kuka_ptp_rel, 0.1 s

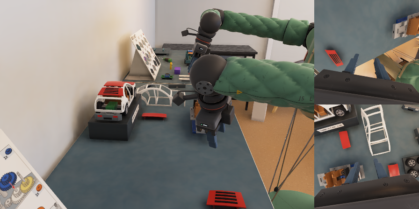R joints 97 15 -87 113 -102 90 -95, 638 176 1040, 33 7 -94, 22 -98 0, 42. L joints 77 104 -76 111 119 -93 -7, 462 669 994, -10 -42 -90, -23 -87 43, 46. Torso joints 605. Camera 418 1312 1336, 29 -88 -38, -95 -32 1

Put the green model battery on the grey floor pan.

R: PTP_REL {A1 -0.17, A2 1.05, A3 -0.03, A4 -1.53, A5 0.09, A6 -0.58, A7 -2.53}
R: GRIP(44.2)
L: PTP_REL {A1 -0.51, A2 1.45, A3 -0.52, A4 -1.42, A5 0.57, A6 1.35, A7 0.42}
